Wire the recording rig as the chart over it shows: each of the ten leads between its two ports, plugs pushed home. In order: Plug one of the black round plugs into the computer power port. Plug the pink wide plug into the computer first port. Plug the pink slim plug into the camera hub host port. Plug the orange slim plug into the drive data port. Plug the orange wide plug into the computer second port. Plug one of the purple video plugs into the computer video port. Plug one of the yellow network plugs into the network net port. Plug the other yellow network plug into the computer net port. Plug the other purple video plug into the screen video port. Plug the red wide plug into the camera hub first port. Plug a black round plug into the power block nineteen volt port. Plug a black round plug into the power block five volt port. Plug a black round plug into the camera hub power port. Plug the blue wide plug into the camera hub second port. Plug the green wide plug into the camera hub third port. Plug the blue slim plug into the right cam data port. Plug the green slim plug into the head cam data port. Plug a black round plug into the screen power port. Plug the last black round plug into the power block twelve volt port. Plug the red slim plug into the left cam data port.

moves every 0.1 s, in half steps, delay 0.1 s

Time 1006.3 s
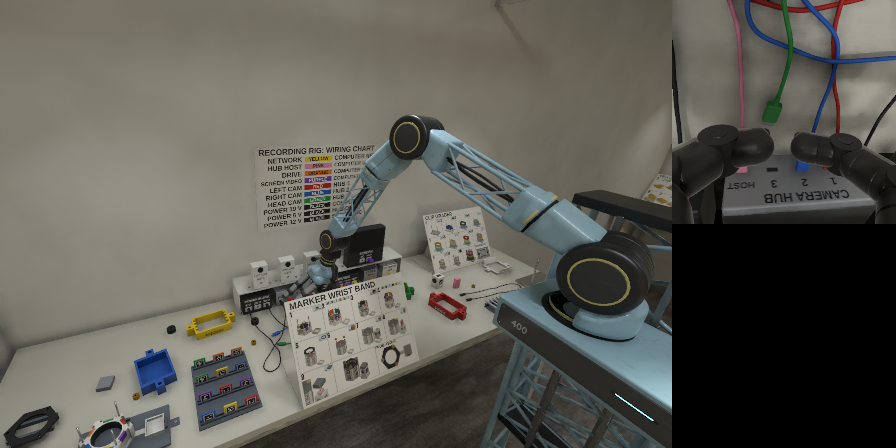C522 R484690515477597508416484448012t500480658i530623659m500516659r470621661e551526470

R497550493495518495500
R497546495499510496500
R500534500500504498500
R498526498
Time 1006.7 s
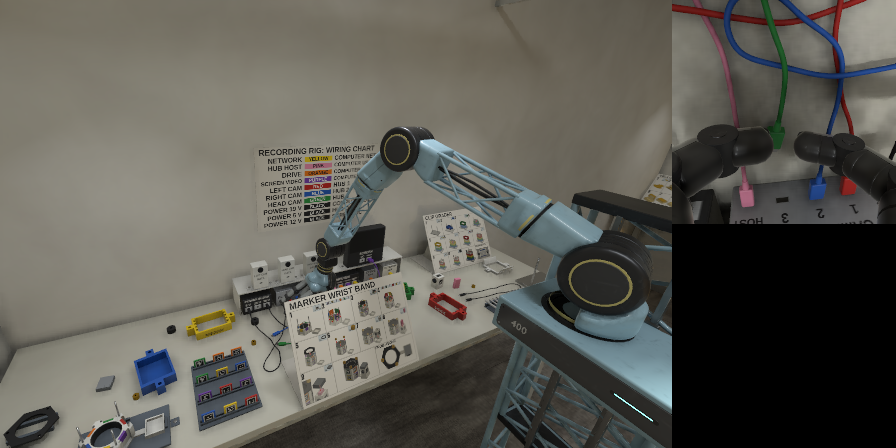C522 R484699514481598508410486458014t500480658i530624657m500517660r470624657e545534468

R500518500
R500514498
R500508498
hold
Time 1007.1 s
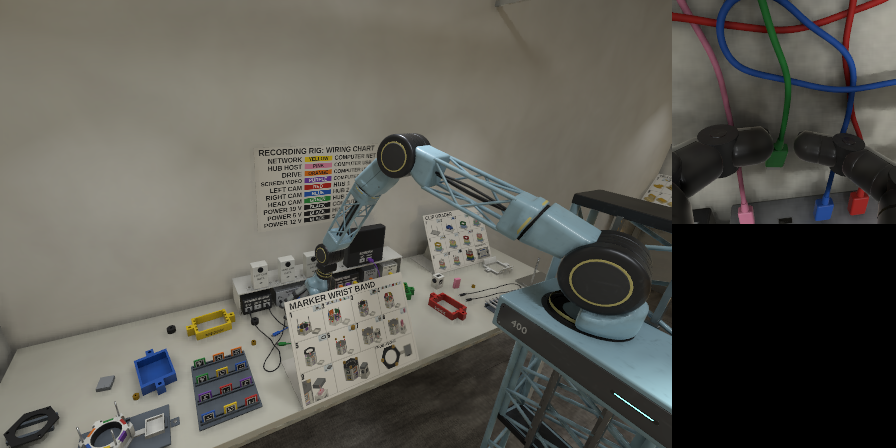C522 R483704513481598508410486459014t500480658i530624657m500517660r470625657e543538468

hold
Rt500504500m500497500
Rt500505500m500496500
Rt500505500m500495500
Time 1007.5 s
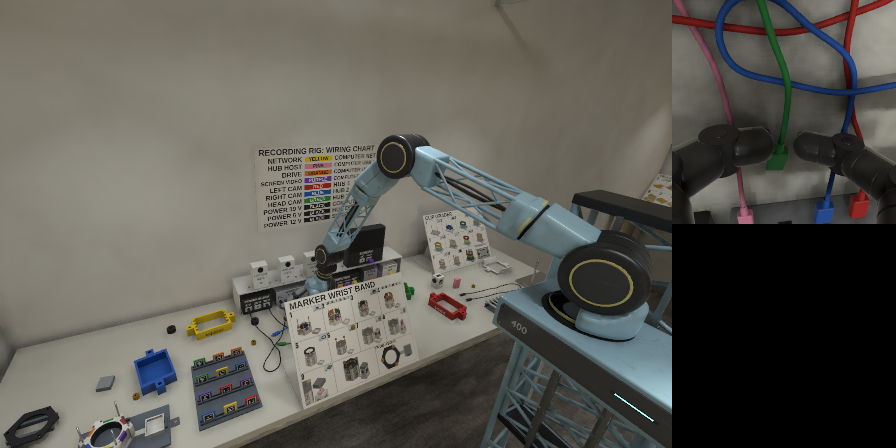C522 R483704513481598508410486459011t500482658i530624657m500516660r470625657e543538468

Rt500504500m500495500
Rt500504500m500495500
Rt500504500m500495500
Rt500504500m500495500
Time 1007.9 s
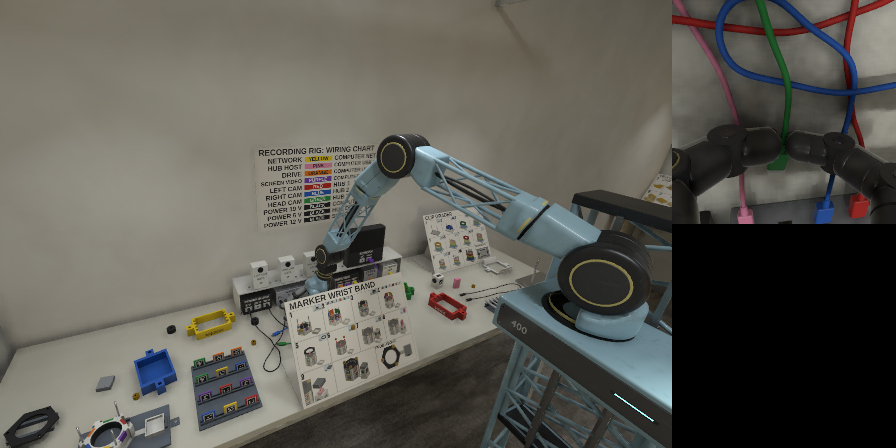C522 R483704513481598508410486459001t500486658i530624657m500511660r470625657e543538468

Rt500499500m500495500
Rt500501498i500500501m500497498r500499501
R500498500t500503498i500495504m500496497r500494505
Ri500493506m500496497r500493506
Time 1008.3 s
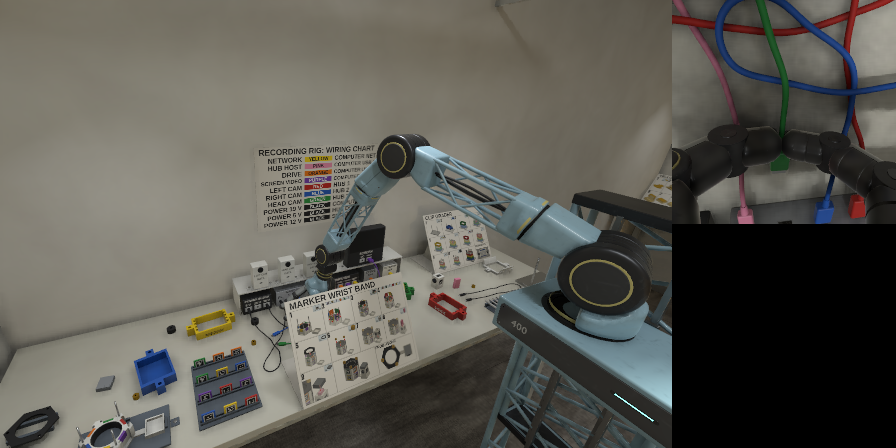C522 R483704513481598508410486459000t500486658i530624657m500508661r470624657e543538468

Rt500504498i500492506r500492506
R502494500i500492506r500492506
R502486498i500492505r500492506
R502476498i500494505r500493505
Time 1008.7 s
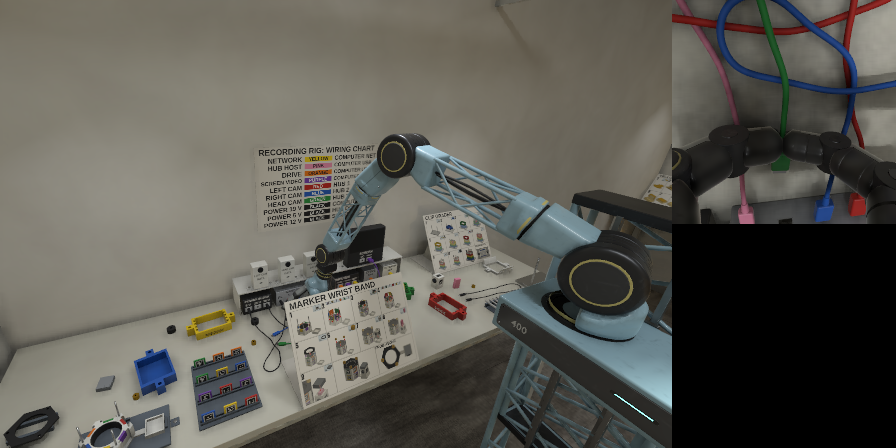C522 R484703513481598508410486459000t500487658i530615665m500508660r470614665e544538468

R500470500i500495504r500493505
R500466502t500504498i500494504r500494503
R500462502r500496502
R500470500i500496502m500495497r500497501
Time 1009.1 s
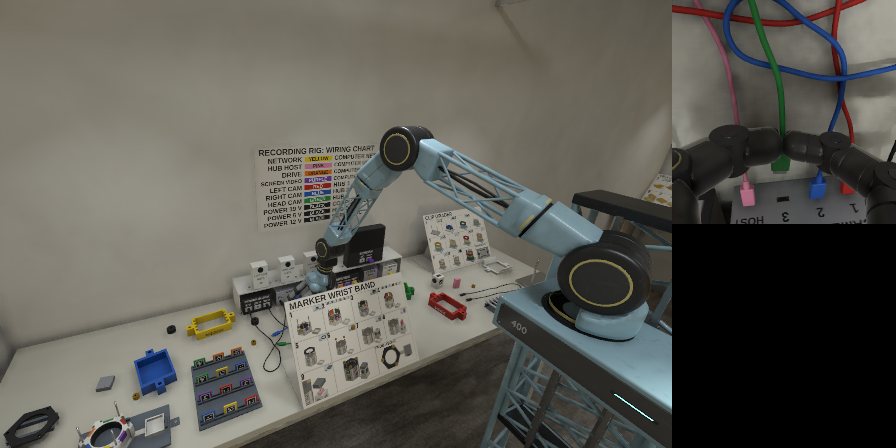C522 R484697513481598508410486459000t500487658i530607670m500508660r470606671e545533467

Ri500497502
Rr500498501
Ri500498501
R500498500i500498501r500498501
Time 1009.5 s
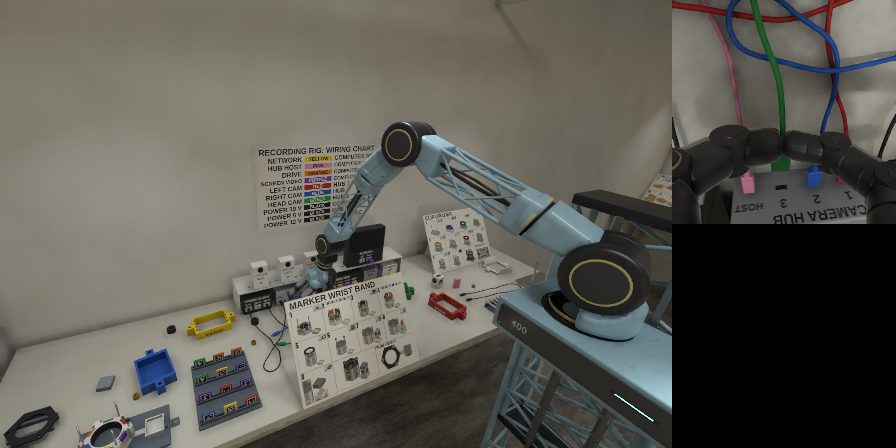C522 R484694513481598508410486459000t500487658i530604672m500509660r470603672e546530466

R497502505504498501500t500505497i500496502m500492496r500497502
R490512516510494500500t500506497i500495502r500495503
R485520523512492501500i500494503r500495503
R485518523512494501500r500495502
R487516522508496502500i500497502m500492495
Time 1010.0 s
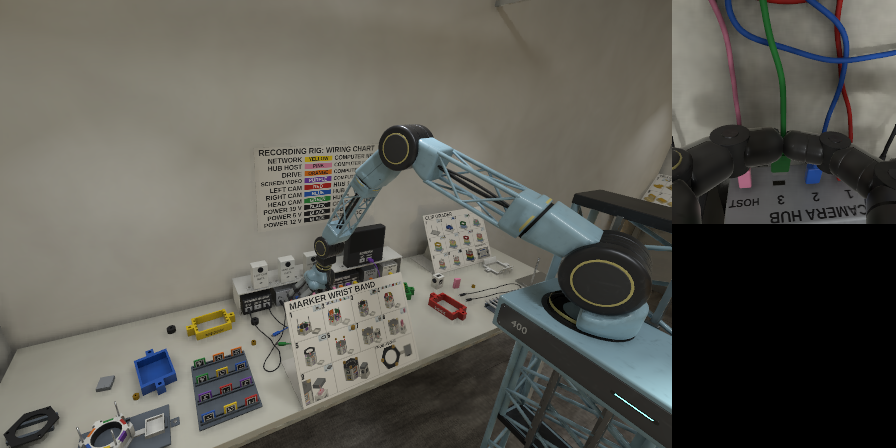C522 R482696516481597512411488456000t500488658i530599674m500508660r470599674e543533465

R490512516r500498501
R496508511502500500500r500499501
R497502505i500499500
R500500500502500500500
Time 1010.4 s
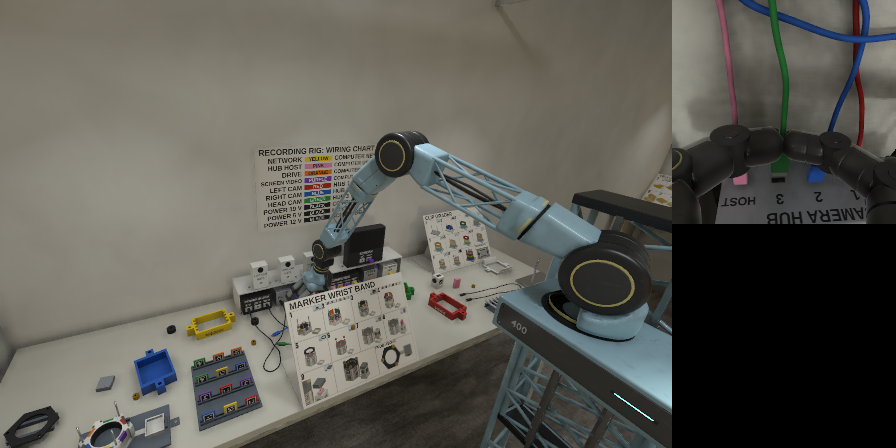C522 R479699520480597516412489453000t500488659i530596676m500508660r470595676e542536465

hold
hold
hold
R500500502496500499500
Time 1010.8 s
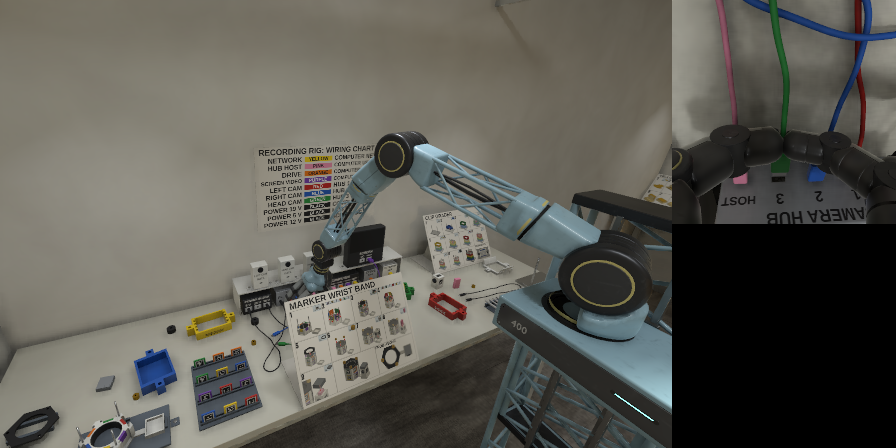C522 R479699521480597516412489453000t500488659i530595676m500508660r470595676e541537465

R499500506490498498500
R498500508486498499500
R496498507486498499500
R498498508490498498500
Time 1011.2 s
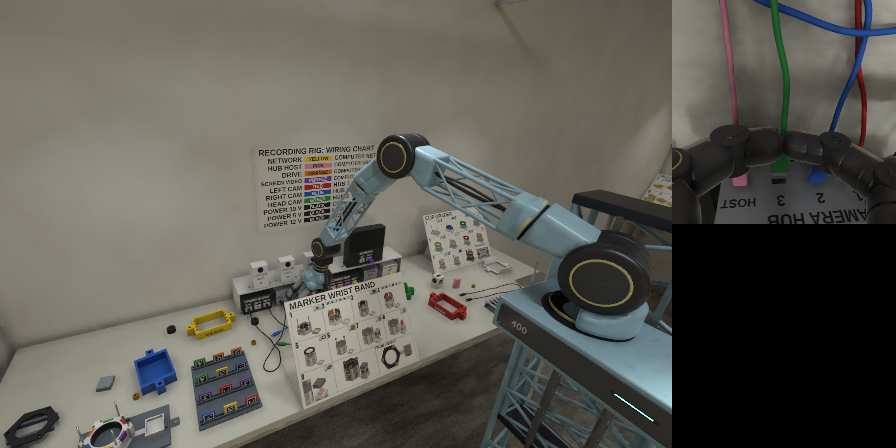C522 R479699521480598510413488453000t500488659i530595676m500508660r470595676e544538469

R496498507494500499500
R496500509
R496500507
R497500505
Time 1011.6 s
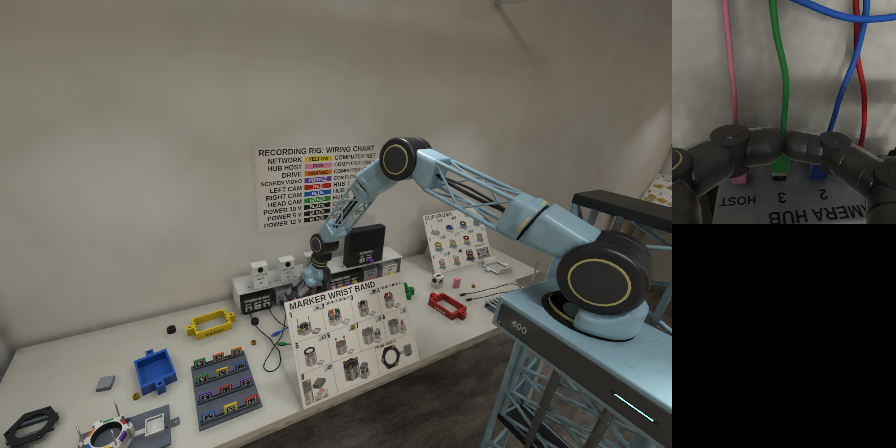C522 R478699523482598506413486453000t500488659i530595676m500508660r470595676e546541472

R497498503
R497498503
R497500503
hold
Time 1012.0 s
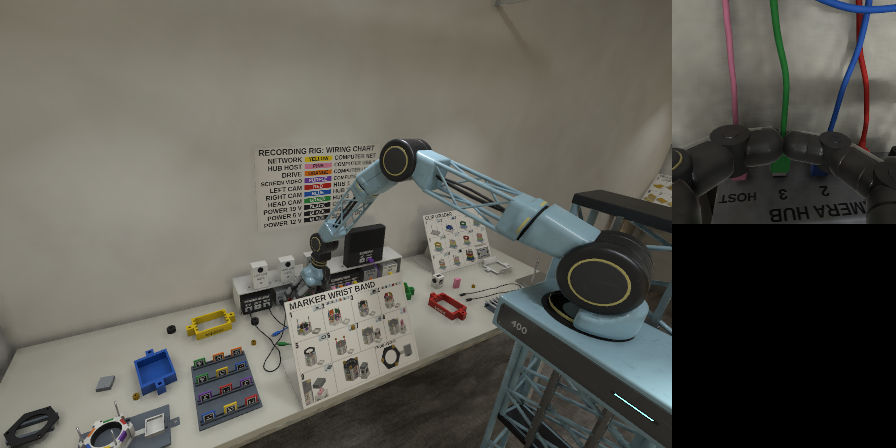C522 R478699524481598505413486453000t500488659i530595676m500508660r470595676e546542472

R500500502
hold
hold
R498500502
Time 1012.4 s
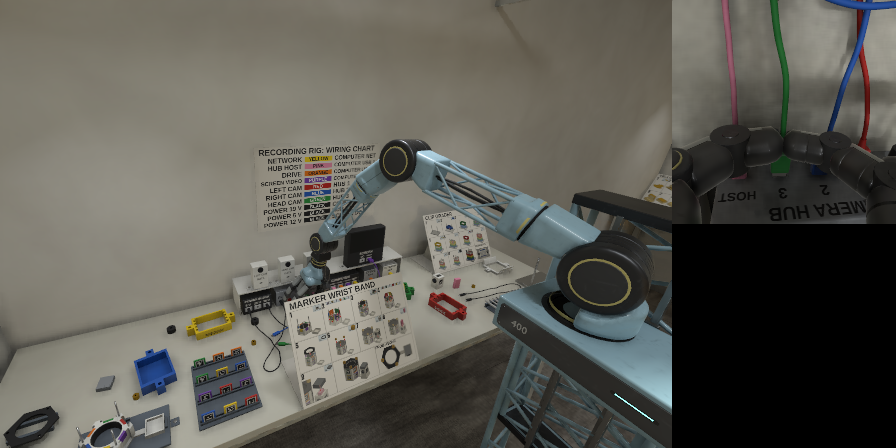C522 R478699524481598505413486453000t500488659i530595676m500508660r470595676e546542472

hold
hold
hold
hold
R499500504
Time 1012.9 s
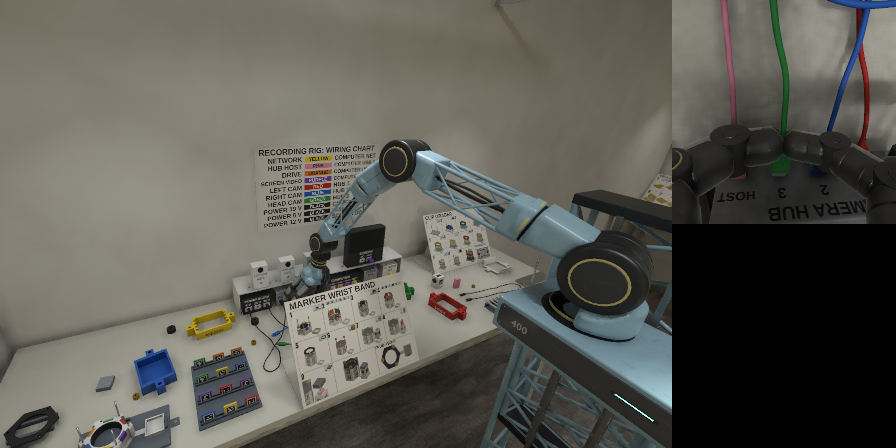C522 R477699524481598505413486453000t500488659i530595676m500508660r470595676e546542472

hold
hold
hold
R500498498
R503498495
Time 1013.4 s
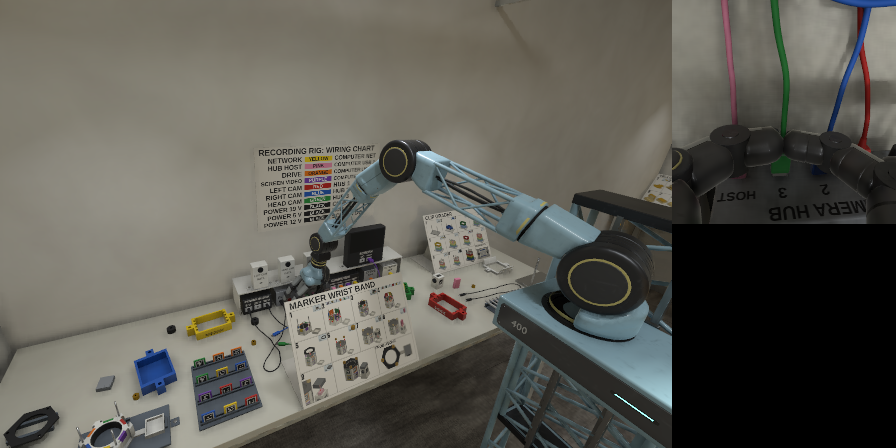C522 R477699525481598505413486453000t500488659i530595676m500509660r470595676e546542472

R501502496
R498504500
R497502503
Rt500504498i500503499m500494497r500503499
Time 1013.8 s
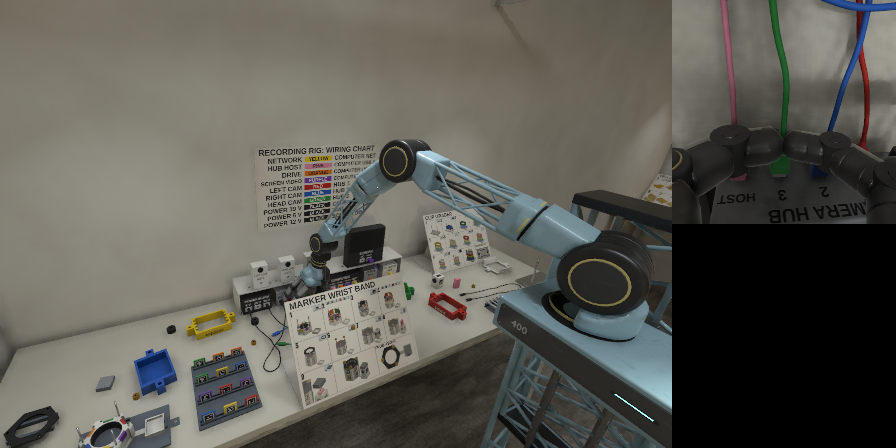C522 R478700524481598505413486453000t500488659i530595676m500508660r470595676e546542472

R499500504i500507497r500507497
Ri500509496r500508496
Ri500508496r500508496
Ri500505497r500506496
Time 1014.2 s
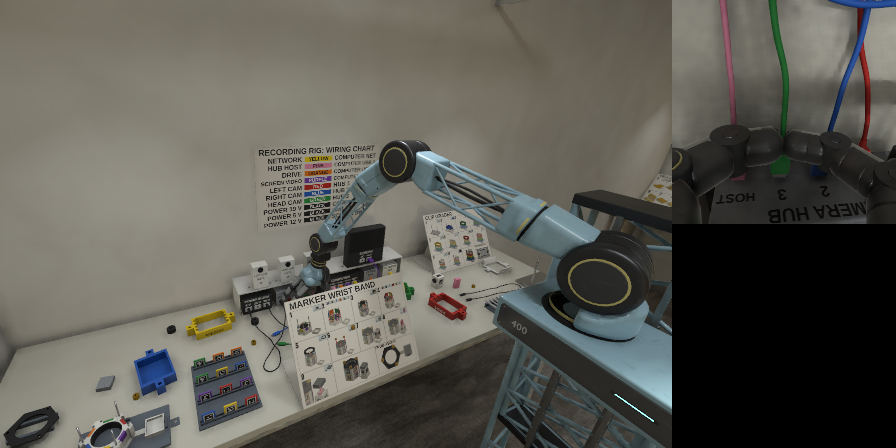C522 R477700525481598505413486453000t500488659i530601674m500509661r470601674e546543472

Ri500503498
Ri500502498r500502498
Rr500502499
hold
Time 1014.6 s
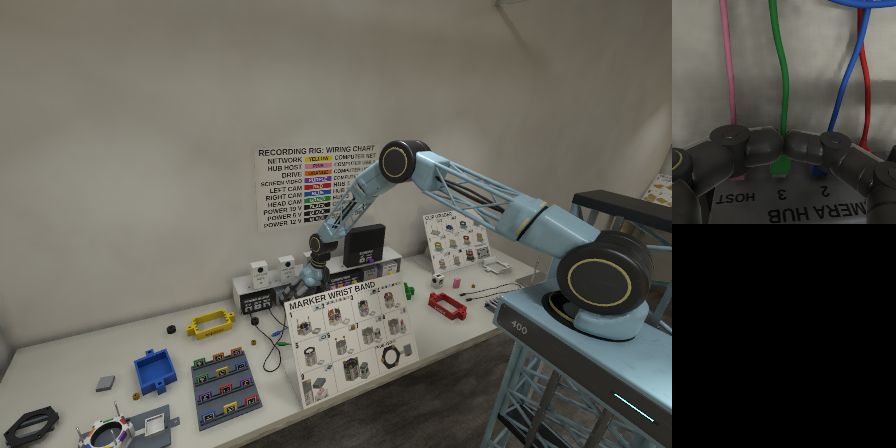C522 R477700525481598505413486453000t500487659i530606670m500509661r470607670e546543472

Ri500501499
hold
Ri500501500
R500500498
R503500495
R500502498
R498502502
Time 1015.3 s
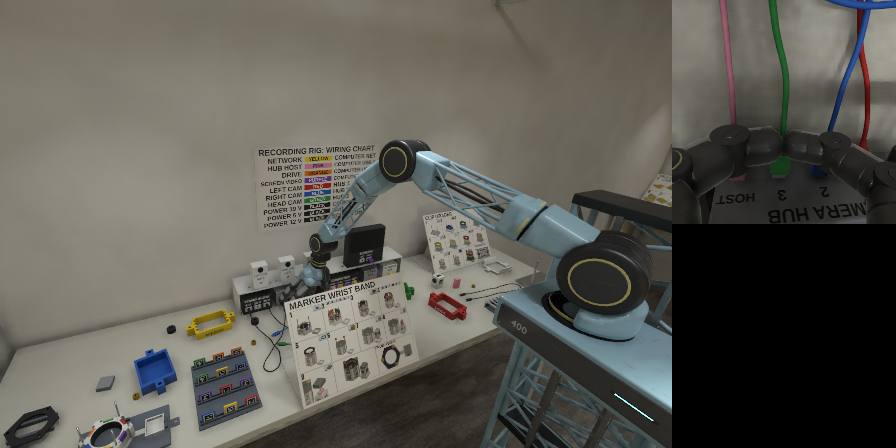C522 R477700524481598506413486453000t500487659i530608669m500509661r470608670e546542472

R495502503
hold
hold
R499500504
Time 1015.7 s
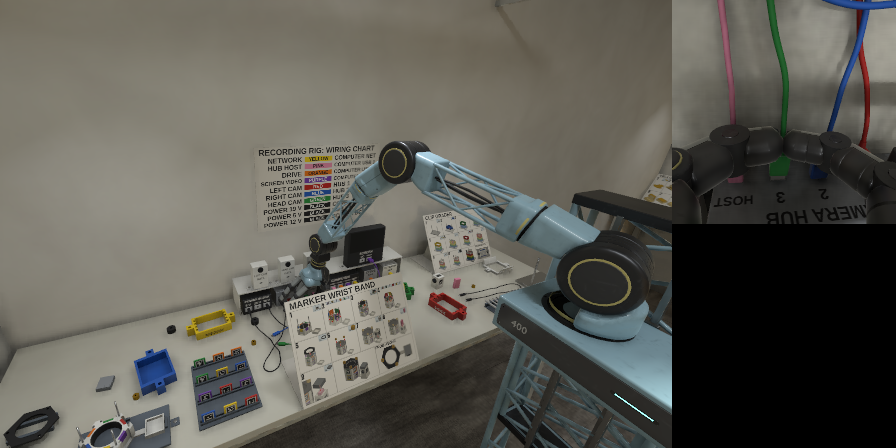C522 R477700524481598505413486453000t500487659i530608670m500509661r470608670e546543472

hold
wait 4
R499500504i500502499r500502499
R496502507i500504497r500504497
R496502509500498500500i500505497r500505497
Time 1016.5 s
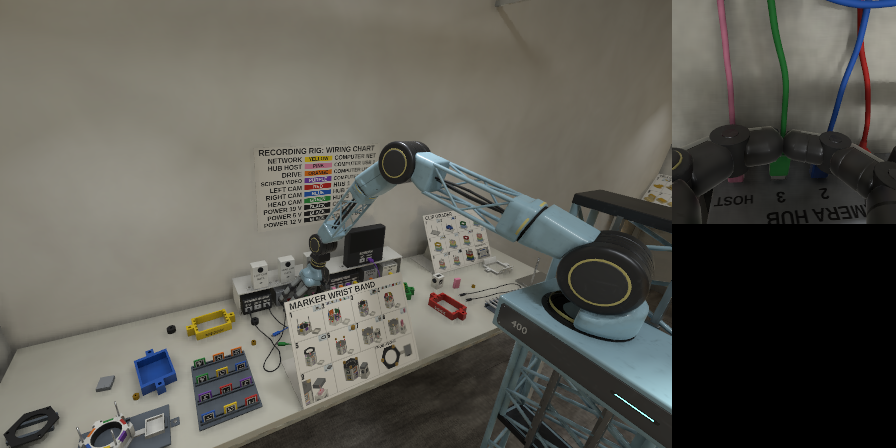C522 R477700524481598505413486453000t500487659i530609669m500509661r470608669e546543472

R498502510500496500500i500505497r500505497
R498504510i500503498r500503497
R496502511i500502499r500502498
Ri500502498
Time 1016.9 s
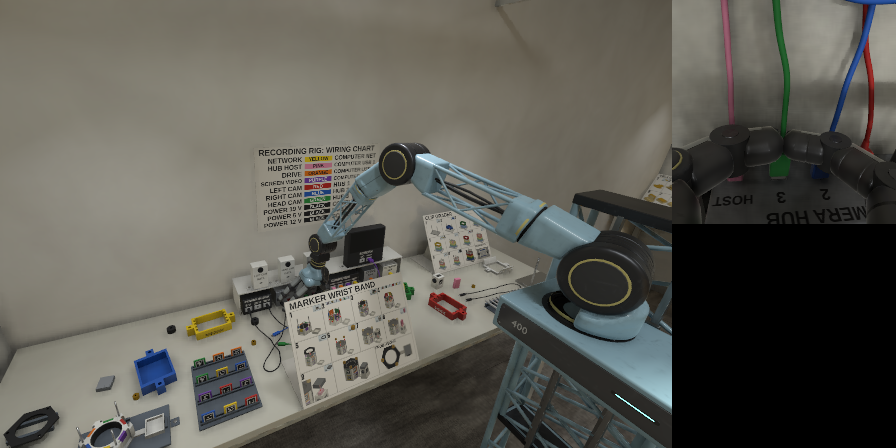C522 R477701525482598505413486452000t500487659i530614666m500509661r470614666e546545473

R497500512
R497500512
R496500511
R494498511
